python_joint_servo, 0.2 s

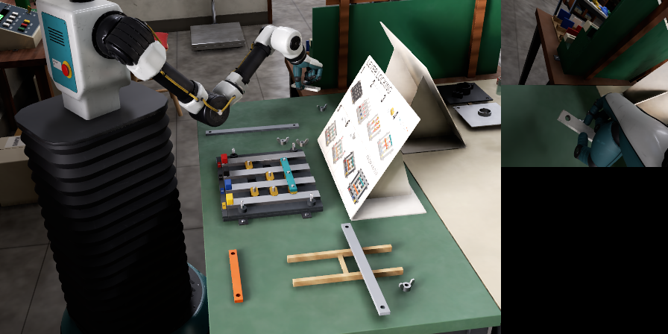R joints 38 4 90 6 -88 -8, 608 -252 91, 0 -5 -100, 99 13 -1, 6, tips 17 32 106, 18 61 108, 6 45 63, -10 43 56, -22 42 51. Torso joints 327. Base. Camera -727 -1482 877, 57 65 -51, 73 -68 -5
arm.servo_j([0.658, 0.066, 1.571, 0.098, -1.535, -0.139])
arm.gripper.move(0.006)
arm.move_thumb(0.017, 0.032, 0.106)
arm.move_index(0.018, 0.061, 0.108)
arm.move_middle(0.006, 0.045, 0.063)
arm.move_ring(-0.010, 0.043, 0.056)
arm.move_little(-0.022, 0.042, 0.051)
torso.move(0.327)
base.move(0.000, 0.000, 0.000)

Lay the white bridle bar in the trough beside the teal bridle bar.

arm.servo_j([0.654, 0.065, 1.580, 0.096, -1.538, -0.139])
arm.gripper.move(0.000)
arm.move_thumb(0.017, 0.036, 0.104)
arm.move_index(0.020, 0.053, 0.104)
arm.move_ring(-0.010, 0.043, 0.055)
arm.move_little(-0.021, 0.042, 0.051)
base.move(-0.005, 0.004, -0.045)
